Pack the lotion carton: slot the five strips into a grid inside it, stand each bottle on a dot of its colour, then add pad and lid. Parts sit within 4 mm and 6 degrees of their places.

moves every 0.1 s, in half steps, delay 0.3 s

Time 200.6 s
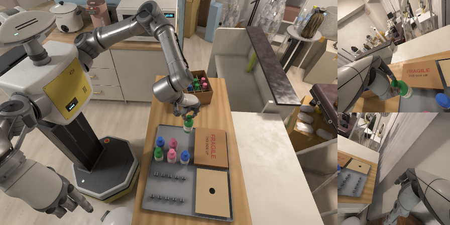C552 R439614278500600500588500452072t509490633i517608636m506547581r489543572e341593259 L522660377501600500410501456010t515468634i517432636m507451567r489453561e479582447

L512498609t501487496
L512498609t501487497
L513500611t500487497
L513500611t500487497
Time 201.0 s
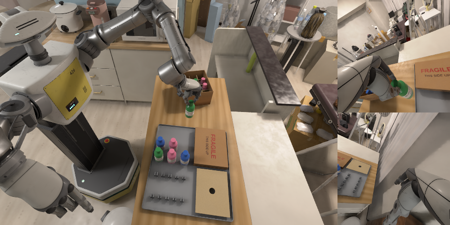C552 R439614278500600500588500452072t509490633i517608636m506547581r489543572e341594259 L525660400501600500410501456010t516468634i517432636m507451567r489453561e478579468

L512498609t501486496
L512498609t501486496
L512498609t501486496e464508577
L512500609t500486496e462510571
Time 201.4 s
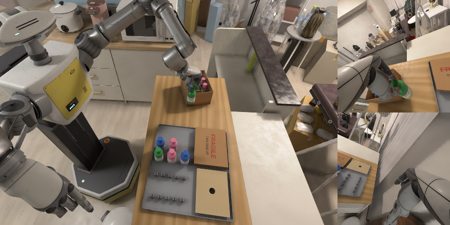C552 R439614278500600500588500452072t509490633i517608636m506547581r489543572e341594259 L529660424501600500410500456010t515468634i517432635m507451567r489453561e474580489

L514498606500498500500t500486496e462516569
L512500609t500486496e459518566
L512500609t500486496e456516563
L512498607t500486496e458518556
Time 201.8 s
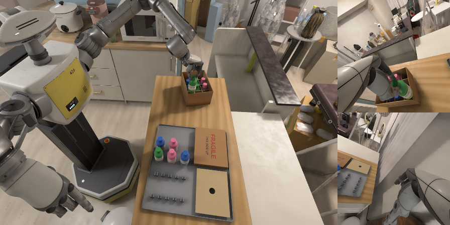C552 R439614279500600500588500452072t509490633i517608636m506547581r489543572e341594259 L532661448500600500410500456010t515468634i517432636m507451567r489453561e465582507

L511498603t500486496e459518551
L511498597t500486496e464518541
L510498578t500486496e471514531
L505498555t500486496
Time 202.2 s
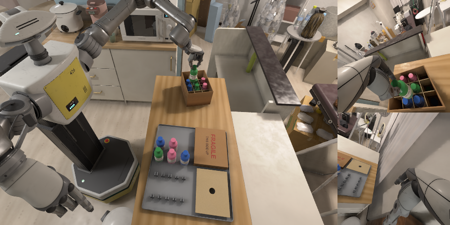C552 R439614279500600500588500452072t509490633i517608636m506547581r489543572e341594259 L536661471500600500410500455010t515468634i517432636m507451567r489453561e455586522

L502498529t500486496
L499498511t500486496
Lt500486496
Lt500486496
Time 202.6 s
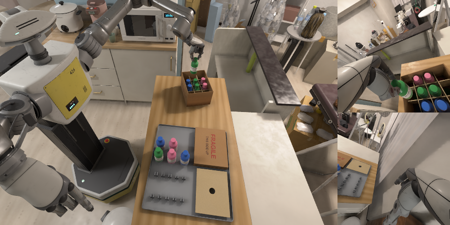C552 R439614279500600500588500452072t509490633i517608636m506547581r489543572e341594259 L538661488500600500410500456010t515468634i517432636m507451567r489453561e448589530

Lt500486496
Lt500486496
Lt500486496
L497498497t500486496
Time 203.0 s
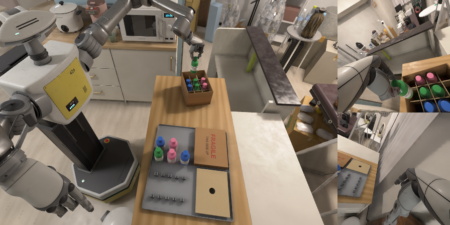C552 R439614279500600500588500452072t509490633i517608636m506547581r489543572e341594259 L538661490500600500411500455010t515468634i517432636m507451567r489453561e448589531

Lt500486496
Lt500486496
Lt500486496
Lt500486496
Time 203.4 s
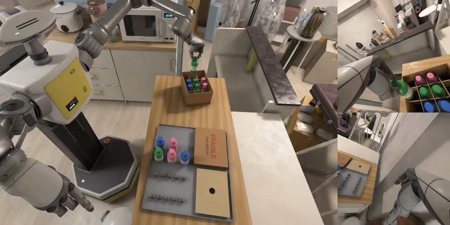C552 R439614279500600500588500452072t509490633i517608636m506547581r489543572e341594259 L538661490500600500411500455010t515468634i517432636m507451567r489453561e448589531

L498498501t500486496
L500508500t500486496
L504520499t500486496
L504538499t500486496
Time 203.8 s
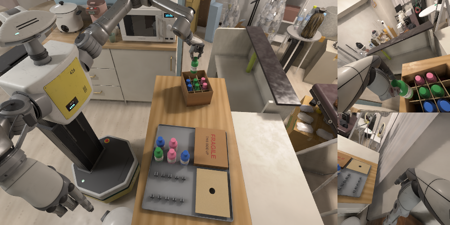C552 R439614279500600500588500452072t509490633i517608636m506547581r489543572e341594259 L538661489500600500411500455010t515468634i517432636m507451567r489453561e448589530

L500554500t500486496
L496556501t500486496
L496552501t500486496
L498560499t500486496
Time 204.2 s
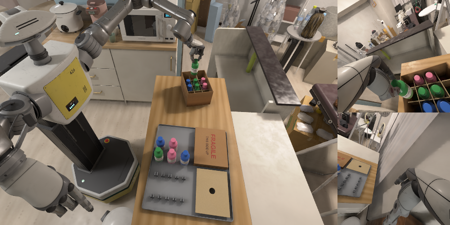C552 R439614279500600500588500452072t509490633i517608636m506547581r489543572e341594259 L539667489500600500411500455010t515468634i517432636m507451567r489453561e450590529

L498570499t500486496e528514482
L498564501t500486496
L498550501t500486496
L496534501t500486496
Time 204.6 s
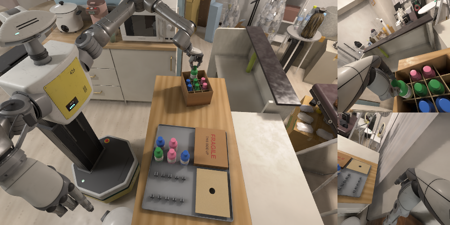C552 R439614279500600500588500452072t509490633i517608636m506547581r489543572e341594259 L539680489500600500411500455010t515468634i517432636m507451567r489453561e453594528

L496520501t500490497i502510497
L496508501t500497499i501504499
Lt500501500i500499500
hold
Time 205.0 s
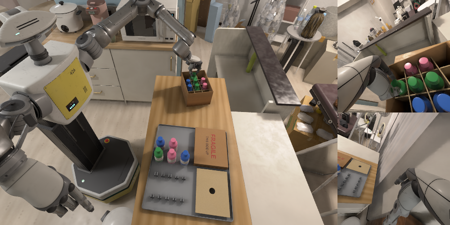C552 R440614279500600500588500452072t509490633i517608636m506547581r489543572e341594259 L539692489500600500411500455010t515468634i517432636m507451567r489453561e458597525

Li499499500
Lt500501500i500499500
Lt500503500i500497500
Lt499504500i500497500
Lt500503500
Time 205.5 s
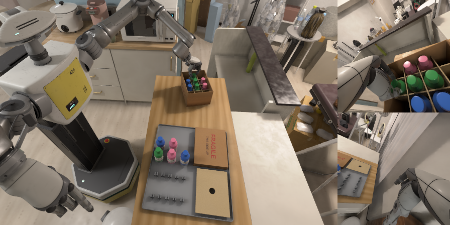C552 R439614279500600500588500452072t509490633i517608636m506547581r489543572e341594259 L539693489500600500411500455013t515470634i517430636m507451567r489453561e458597525

Lt500501500i500498500m500500501r500501501
Lt500499500m500501506r500502505
Lm500502508r500501506
Lm500502508r500501506
Lm500500506r500501506
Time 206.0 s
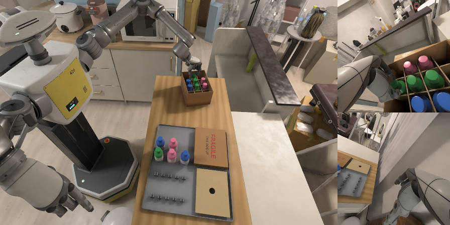C552 R439614279500600500588500452072t509490633i517608636m506547581r489543572e341594259 L539693489500600500411500455018t515474634i516427636m507451568r489454561e458597525

Lm500500505
L498496501m500500502r500501503
L498486501m500500502
L498470499t500501500i500499500
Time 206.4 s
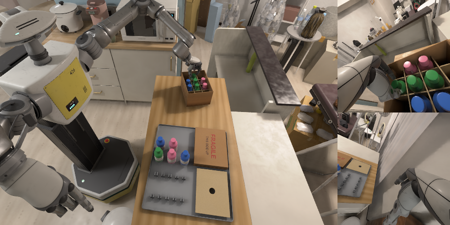C552 R439614279500600500588500452072t509490633i517608636m506547581r489543572e341594259 L539693489500600500411500455017t515473634i517426636m507454576r489455567e458597525

L495444491t499504500i499496500
L491430477
L483448447502496499500
L474478416501490498500e537478454
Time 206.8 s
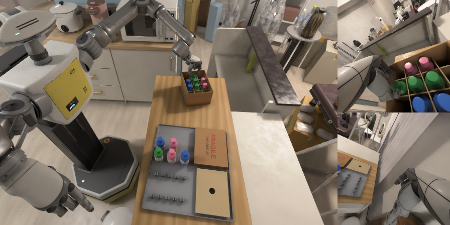C552 R439614279500600500588500452072t509490633i517608636m506547581r489543572e341594259 L539691489500600500411500455017t515473634i517426636m507453580r489457571e457596526

L471496398503488497500
L470502394504488499500
L468506397504490499500
L469504399503490497500
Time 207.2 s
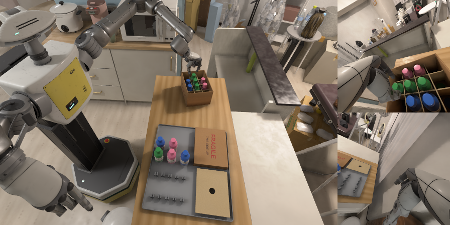C552 R439614279500600500588500452072t509490633i517608636m506547581r489543572e341594259 L536680478502600500412502452023t514477634i516422636m507453580r489457571e458592523

L467504399501490498500e553492410
L467504399501490498500
L471504398503490497500
L471504398504488499500
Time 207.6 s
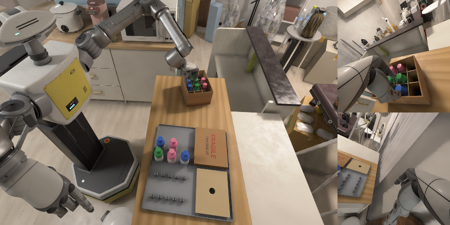C552 R439614279500600500588500452072t509490633i517608636m506547581r489543572e341594259 L530681455504600503417505445023t514477634i516422636m507453580r489457571e469590507

L469506401502488499500
L469504401501490498500
L469504401503490497500e522510390
L469504401501490498500e516512387
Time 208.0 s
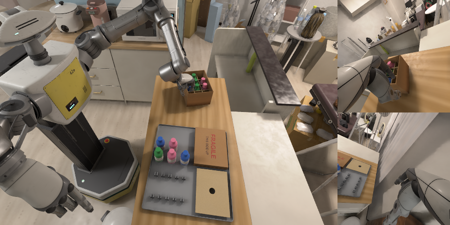C552 R439614278500600500588500452072t509490633i517608636m506547581r489543572e341594259 L523682433506600506422508438023t514477634i516422636m507453580r489457571e479589486

L469504401501490498500
L470504402501490498500
L469504401501490498500
L469504401503490497500
